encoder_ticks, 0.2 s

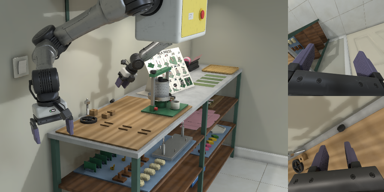R joints 36 61 -76 82 43 -22 66, 503 -452 128, 55 9 -83, -27 -92 -28, 40. L joints 65 3 119 121 121 83 15, 168 516 228, -3 -9 -100, 53 84 -9, 94. Torso joints 631. Base. Camera -572 1347 668, 44 -85 -28, -89 -46 2
2456,2747,1180,2984,2535,1796,2801,40,2790,2080,3406,3419,3424,2996,2224,94,631,0,0,2048

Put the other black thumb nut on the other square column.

2471,2665,1136,2821,2492,1929,2683,40,2790,2080,3406,3419,3424,2996,2224,94,631,0,0,2048
